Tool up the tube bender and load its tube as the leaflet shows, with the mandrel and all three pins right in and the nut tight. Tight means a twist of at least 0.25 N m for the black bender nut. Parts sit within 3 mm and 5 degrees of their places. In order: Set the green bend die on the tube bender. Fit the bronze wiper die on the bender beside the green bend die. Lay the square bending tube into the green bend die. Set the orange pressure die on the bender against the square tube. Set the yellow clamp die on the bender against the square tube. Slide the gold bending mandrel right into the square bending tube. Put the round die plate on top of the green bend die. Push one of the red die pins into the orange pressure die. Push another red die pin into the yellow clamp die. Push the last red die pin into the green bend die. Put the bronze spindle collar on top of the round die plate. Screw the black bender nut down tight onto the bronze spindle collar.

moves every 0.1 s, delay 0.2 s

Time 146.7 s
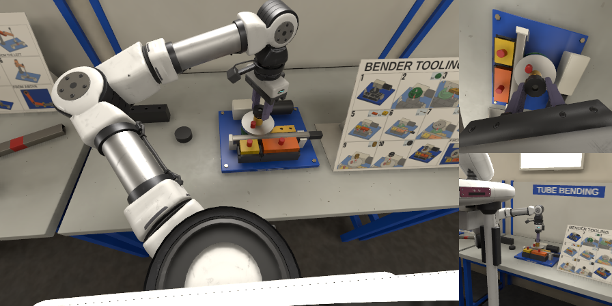C556 R519603352501600500459500591039e437559316 E496556

R496500501501558501500e499496498
R496500502501559501500
R496500502501559501500e498499498
R496500503501558501500e499497498
R497500503501558501500e499499499
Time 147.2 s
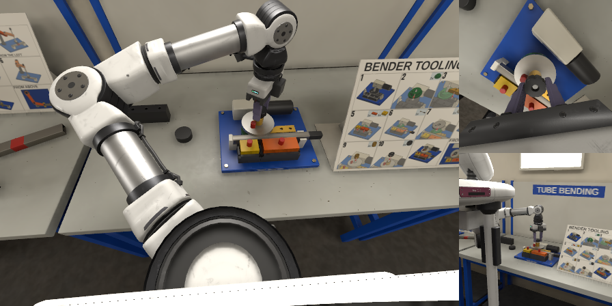C556 R519603351501600500561499579039e437560316 E496556

R497500503501559501500e499495498
R497500503501559501500
R498500503501558500500e500501500
R498500503501557500500e500496499
R499500503501551500500
